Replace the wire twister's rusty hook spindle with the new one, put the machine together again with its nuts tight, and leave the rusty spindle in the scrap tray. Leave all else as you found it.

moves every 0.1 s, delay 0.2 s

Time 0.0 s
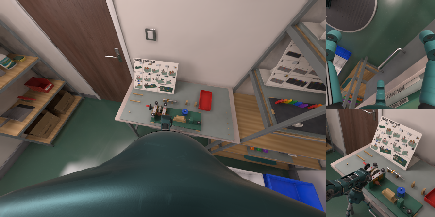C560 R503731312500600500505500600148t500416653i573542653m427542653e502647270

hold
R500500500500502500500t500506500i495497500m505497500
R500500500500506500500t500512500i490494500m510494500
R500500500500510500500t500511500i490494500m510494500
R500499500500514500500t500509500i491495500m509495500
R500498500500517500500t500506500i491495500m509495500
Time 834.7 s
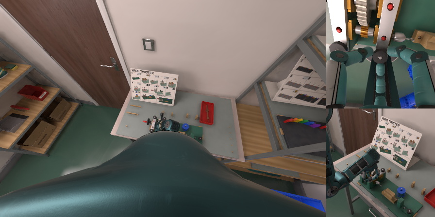C560 R497701316500600500591500459031t500475651i521512652m480512651e500649244

R500500500499475500500
R501500500499487500500i501500500
hold
R500500500
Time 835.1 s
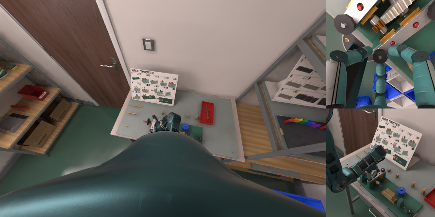C560 R497701316500600501599500515036t500474652i523513653m478513652e502649254

Rm499500500
Rt500505500i496498500m504498500
hold
Rt500505500i496498500
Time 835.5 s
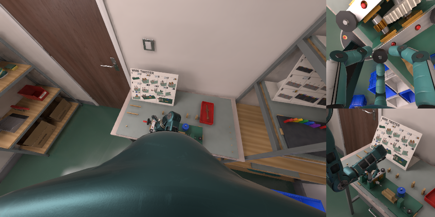C560 R497702317500600500598500519036t500474652i523513652m477513652e502649255

Rt500504500i496497500m504498500
Rt500504498i495497498m505497498
Rt500516492i480489488m520488488
Rt500526485i469482477m531482477
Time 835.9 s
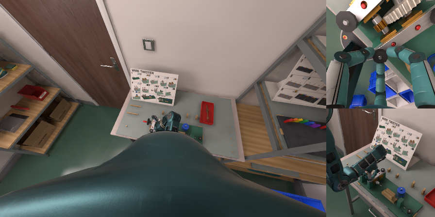C560 R497701317500600500598500519026t500478653i518511653m481511653e503649255

Rt500526485
R500499500500509500500t500526484i470483477m530482477
R500499500500526500500t500525486i473484480m528484480
R500499500501538500500t500522488i476486483m525485483
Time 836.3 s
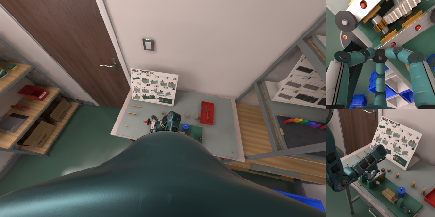C560 R497702316500600500598500518022t500480652i516509651m484509651e502649255

R500499500501541500500i475485482m526485482
R500499500500541500500t500523487
R500499500500541499500i474485482m526484482
R500499500501541499500m526484481
